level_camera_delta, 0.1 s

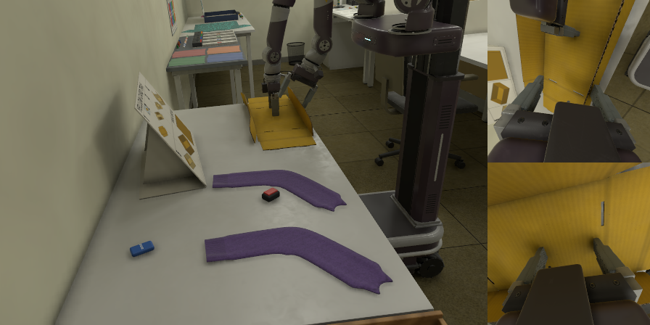R 83 541 1554, -1 100 0, -7 0 100, 92. L 149 459 1416, -49 87 -4, 87 49 6, 94. Base. Camera 556, -4 45 89, 100 8 0

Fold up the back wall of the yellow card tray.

R501512500500499500500 L482505499500500501500 B500500500
